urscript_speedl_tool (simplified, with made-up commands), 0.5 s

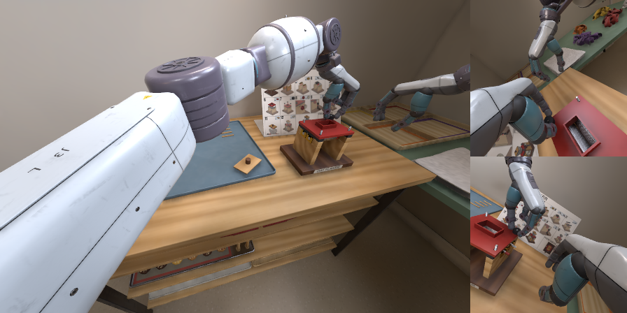R 530 242 502, -6 99 10, -22 -11 97, 45, tips 22 25 153, 29 90 155, 6 91 154. L 366 241 560, 0 100 0, -99 0 -10, 8, tips 23 -37 153, 25 -76 155, 9 -56 79. Camera 408, 0 62 78, 100 0 0

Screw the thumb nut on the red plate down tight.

right: speedl(in_tool([0.000, 0.000, 0.000, 0.00, 0.00, 0.00]), a=5)
right: rq_move(158)
right: set_thumb([0.000, 0.000, 0.000])
right: set_index([0.000, 0.000, 0.000])
right: set_middle([0.000, 0.000, 0.000])
left: speedl(in_tool([0.000, 0.000, 0.000, 0.00, 0.00, 0.00]), a=5)
left: rq_move(232)
left: set_thumb([0.012, 0.048, 0.015])
left: set_index([-0.006, -0.047, 0.015])
left: set_middle([0.000, 0.000, 0.000])
